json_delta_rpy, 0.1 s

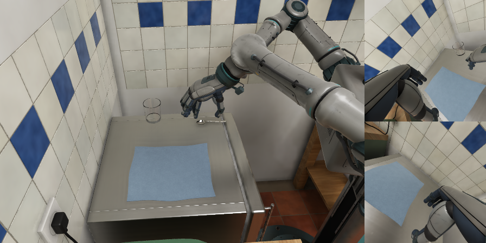R 528 -57 999, 0 0 -100, 97 25 0, 70, tips 15 4 122, 21 89 123, 4 89 123, -12 91 119, -28 94 102. L 514 133 1155, 0 0 -100, -100 4 0, 70, tips 15 -5 122, 21 -89 123, 4 -89 123, -12 -91 119, -28 -94 102. Camera 420 744 1609, 19 -76 -62, -97 -23 -2

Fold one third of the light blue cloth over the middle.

{"right": {"position": {"x": 0.4, "y": 3.2, "z": -3.0}, "grip": 0.58, "thumb": {"thumb_x": 0.0, "thumb_y": 1.0, "thumb_z": 0.1}, "index": {"index_x": 0.0, "index_y": -1.2, "index_z": 0.0}, "little": {"little_x": 0.1, "little_y": -2.3, "little_z": 0.9}}, "left": {"position": {"x": -1.9, "y": 4.0, "z": -15.2}, "rotation": {"roll": 0.0, "pitch": 0.0, "yaw": 1.3}, "grip": 0.58, "index": {"index_x": 0.0, "index_y": 1.2, "index_z": 0.0}, "little": {"little_x": 0.1, "little_y": 2.3, "little_z": 0.9}}}
